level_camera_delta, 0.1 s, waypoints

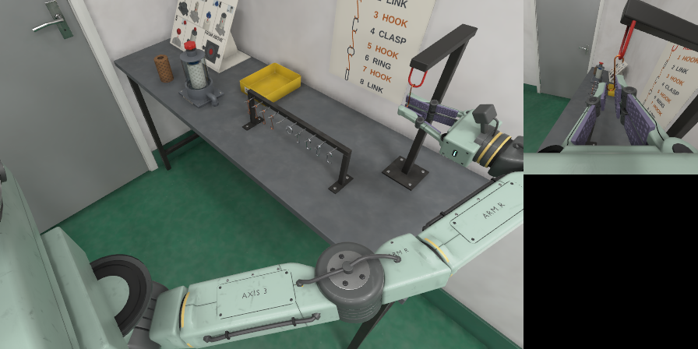R 279 402 519, -63 0 77, 74 -28 61, 12. Base. Camera 738, -4 75 66, 100 5 0

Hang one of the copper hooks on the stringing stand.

R500500500500500500498 B501500500
